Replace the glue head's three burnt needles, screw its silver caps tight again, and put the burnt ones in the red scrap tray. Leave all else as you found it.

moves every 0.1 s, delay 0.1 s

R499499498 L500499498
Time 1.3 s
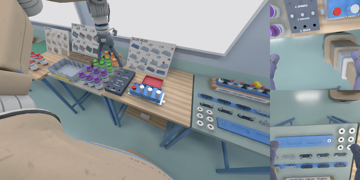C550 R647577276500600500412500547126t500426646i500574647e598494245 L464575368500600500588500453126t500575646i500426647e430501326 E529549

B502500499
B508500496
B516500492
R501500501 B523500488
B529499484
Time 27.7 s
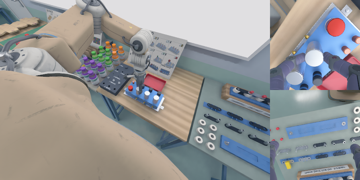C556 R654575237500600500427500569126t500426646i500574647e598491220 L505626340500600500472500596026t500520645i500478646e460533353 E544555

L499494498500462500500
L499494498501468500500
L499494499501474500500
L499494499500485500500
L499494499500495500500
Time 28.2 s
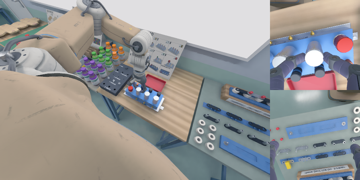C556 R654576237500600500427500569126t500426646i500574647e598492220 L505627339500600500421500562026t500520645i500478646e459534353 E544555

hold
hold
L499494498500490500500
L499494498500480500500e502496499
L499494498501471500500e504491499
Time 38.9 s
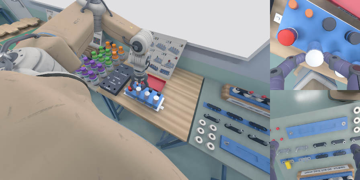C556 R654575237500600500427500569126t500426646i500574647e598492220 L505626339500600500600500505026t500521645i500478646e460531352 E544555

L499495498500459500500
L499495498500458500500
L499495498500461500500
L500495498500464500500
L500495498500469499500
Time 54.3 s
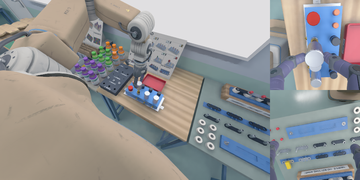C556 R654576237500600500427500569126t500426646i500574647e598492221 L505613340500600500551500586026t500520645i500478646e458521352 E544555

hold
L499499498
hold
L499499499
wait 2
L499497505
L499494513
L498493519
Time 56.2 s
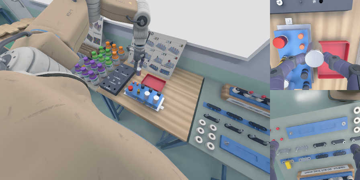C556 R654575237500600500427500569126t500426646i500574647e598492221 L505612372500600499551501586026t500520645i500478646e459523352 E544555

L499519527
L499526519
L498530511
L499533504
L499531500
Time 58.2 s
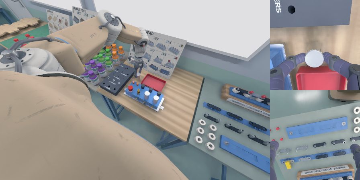C556 R654575237500600500427500569126t500426646i500574647e598492220 L505641386500600500551500586026t500520645i500478646e471543350 E544555

L499500498
L499500499
hold
hold
hold
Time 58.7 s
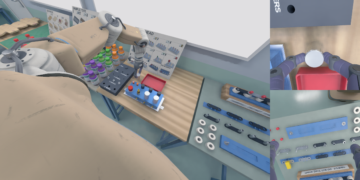C556 R654575237500600500427500569126t500426646i500574647e598492220 L505642386500600500551500586026t500520645i500478646e472543350 E544555

L499499498
L499500498
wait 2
Lt500481492i500528488
L498499499t500500501i500501500
L498498499t500502500i500498500
Lt500504500i500497500
Lt500507500i500494500
L499498498t500507500i500494500
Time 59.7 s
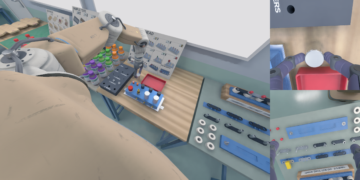C556 R654576237500600500427500569126t500426646i500574647e598492221 L505642386500600500551500586032t500524646i500475646e472543350 E544555

Li500496500
Lt500502500
hold
hold
L499491498
L499482498
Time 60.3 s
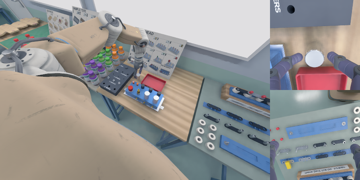C556 R654575237500600500427500569126t500426646i500574647e598492220 L505642386500600500551500586044t500530646i500470646e472543350 E544555

L498476498
L498473498
L499471497
L499468495
L499466489
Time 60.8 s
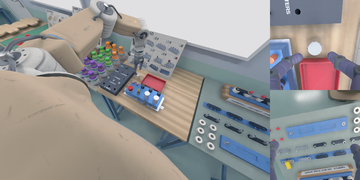C556 R654575237500600500427500569126t500426646i500574647e598492220 L505629385500600501551499586044t500530646i500470646e468536352 E544555

L498467482
L498472473
L498480467
L499487461
L499493458
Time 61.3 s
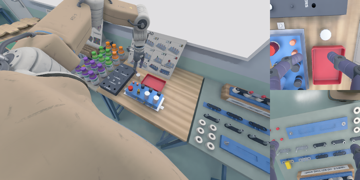C556 R654575237500600500427500569126t500426646i500574647e598492220 L505616374500600501551499586044t500530646i500470646e460526352 E544555

L499496458
L499497459e500493499
L500496459e503491498
L500496461e505494498
L499498463e506499499
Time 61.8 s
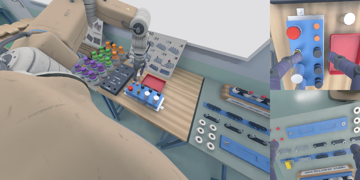C556 R654575237500600500427500569126t500426646i500574647e598492221 L505614353500600501551499586044t500530646i500470646e456523352 E544555

L500500468
L499507473
L499513480
L499517488
L499516495
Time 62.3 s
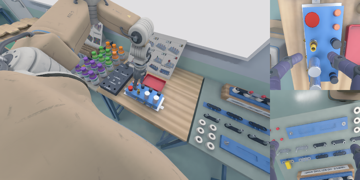C556 R654575237500600500427500569126t500426646i500574647e598492221 L505618340500600501551499586044t500530646i500470646e459524352 E544555

L499510498
hold
hold
hold
L499501499t500491500i500510500
L498505499t500491498i500513497
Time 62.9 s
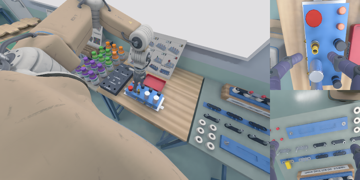C556 R654575237500600500427500569126t500426646i500574647e598492221 L505622340500600500551500586043t500530646i500470646e460527353 E544555

L498509499t500497500i500503500
L499510499t500497500i500504499
L499509499t500484495i500523492
L499507499t500498501i500501501
Lt500492498i500512497
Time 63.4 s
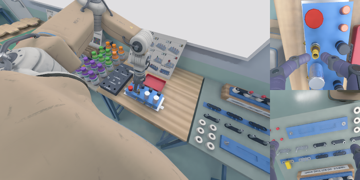C556 R654575237500600500427500569126t500426646i500574647e598492221 L505627339500600500551500586009t500515643i500489642e461530353 E544555

L499501499t500507503i500489504
Li500492503
Li500490503
Lt500501501i500497501
hold
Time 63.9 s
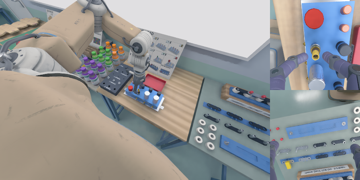C556 R654575237500600500427500569126t500426646i500574647e598492221 L505628339500600500551500586026t500522646i500479647e461531353 E544555

L499499500t500499500
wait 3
Lt500494500i500506500
L500499500
Lt500494500i500506500
Lt500494500i500506500
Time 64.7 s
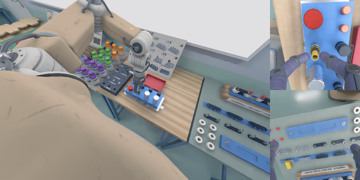C556 R654575237500600500427500569126t500426646i500574647e598492221 L505628340500600500551500586015t500515646i500484647e461531353 E544555

Lt500494500i500506500
Lt500498499i500503499
Lt500496497i500508496
Lt500493496i500512494
Li500511496
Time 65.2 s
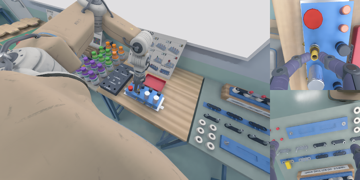C556 R654575237500600500427500569126t500426646i500574647e598492221 L505628340500600500551500586009t500513646i500487647e461531353 E544555

hold
Lt500495498i500506498
Lt500496499i500505498
hold
hold
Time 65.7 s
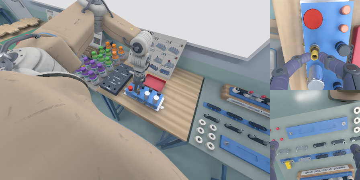C556 R654575237500600500427500569126t500426646i500574647e598492221 L505628340500600500551500586009t500513646i500487647e461531353 E544555

hold
hold
L499496499
L499494499
L499493499
L499492499
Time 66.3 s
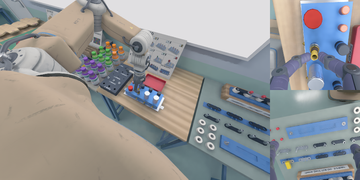C556 R654575237500600500427500569126t500426646i500574647e598492221 L505626340500600500551500586009t500512646i500487647e461530353 E544555

L499491499
L499491499
L500492499
L500494499
L499496499
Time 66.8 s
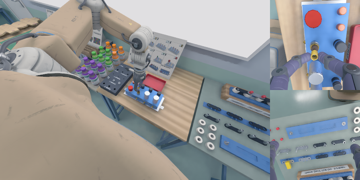C556 R654575237500600500427500569126t500426646i500574647e598492221 L505623340500600500551500586009t500512646i500487647e460528353 E544555

hold
hold
hold
L495496505
L491493511
L486491516
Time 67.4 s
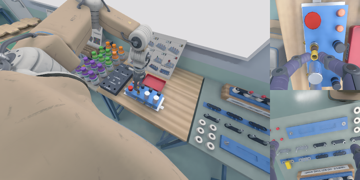C556 R654575237500600500427500569126t500426646i500574647e598492221 L504622341500600500551500586009t500512646i500487647e459528353 E544555

L484492519e483494500
L482495522e481496500
L481498524e481499500
L479500526
L479502527
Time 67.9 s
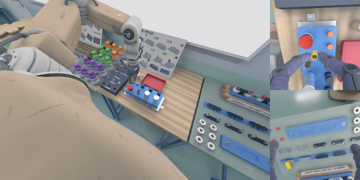C556 R654575237500600500427500569126t500426646i500574647e598491220 L496619352500600500551500586009t500512646i500487647e449525353 E544555

L477503527
L476502527
L476501527
L476502528
L479506526
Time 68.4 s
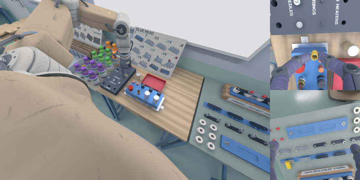C556 R654575237500600500427500569126t500426646i500574647e598491220 L484621367500600500551500586009t500512646i500487647e439527352 E544555

L482511523
L487516516
L492519510
L495520505
L498517501
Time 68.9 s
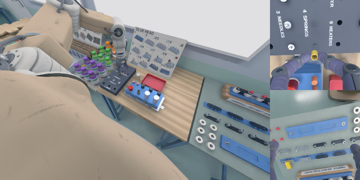C556 R654575237500600500427500569126t500426646i500574647e598492220 L477629376500600500551500586009t500512646i500487647e436531352 E544555

L499510499
hold
hold
hold
hold
hold
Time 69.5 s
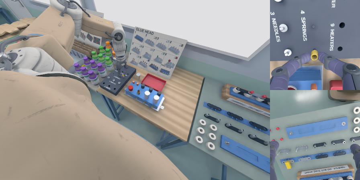C556 R654575237500600500427500569126t500426646i500574647e598491220 L476633377500600500551500586009t500512646i500487647e437534352 E544555

L501498498
hold
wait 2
L500500498
L501502498
L501504497
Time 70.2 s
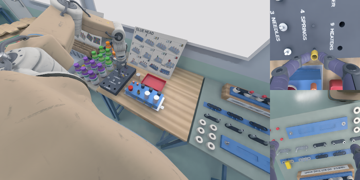C556 R654575237500600500427500569126t500426646i500574647e598491220 L477633376500600500551500586009t500512646i500487647e437534352 E544555

L501505497
L500505498
L499504498
hold
hold
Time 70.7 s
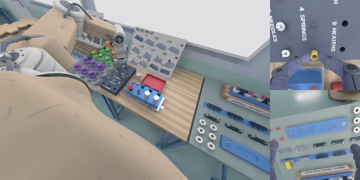C556 R654575237500600500427500569126t500426646i500574647e598491220 L477636376500600500551500586009t500512646i500487647e438536353 E544555

hold
L500498499
L500499500
hold
hold
L500498499
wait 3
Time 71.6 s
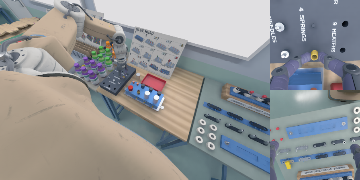C556 R654575237500600500427500569126t500426646i500574647e598491220 L477637376500600500551500586009t500512646i500487647e438536353 E544555

L500500499
L500501499
L500502498
L500501498
L500501498
L499501498
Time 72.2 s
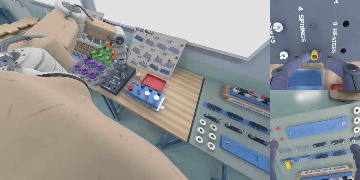C556 R654575237500600500427500569126t500426646i500574647e598491220 L477638376500600500551500586009t500512646i500487647e439536353 E544555

hold
hold
L500499499
hold
hold
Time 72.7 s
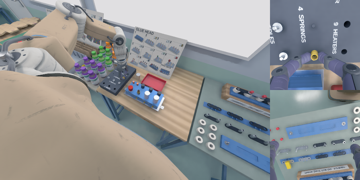C556 R654575237500600500427500569126t500426646i500574647e598491220 L477639376500600500551500586009t500512646i500487647e439537353 E544555

Lt500497499i500504499
Lt500499500i500501500
Lt500501500i500499500
L500498498t500503500i500497500
Lt500505500i500495500
Lt500509500i500492500
Li500495500
Lt500504500
hold
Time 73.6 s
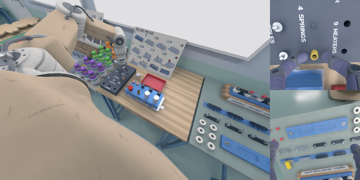C556 R654575237500600500427500569126t500426646i500574647e598492220 L477639376500600500551500586026t500521647i500479647e439537353 E544555

hold
hold
hold
L500498499
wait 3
L499491498
L499483498
L499476498
L500474498
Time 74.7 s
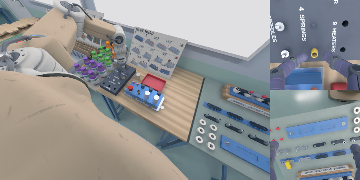C556 R654575237500600500427500569126t500426646i500574647e598491220 L477636376500600500551500586027t500522647i500479647e438535352 E544555

L502471495
L506472490
L512476483
L517481476
L521487471
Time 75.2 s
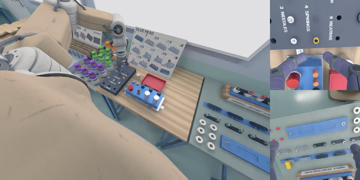C556 R654575237500600500427500569126t500426646i500574647e598492220 L480623373500600501550499586027t500522647i500479647e435530352 E544555

L522492470
L524494467
L524494466
L524494466
L524495467
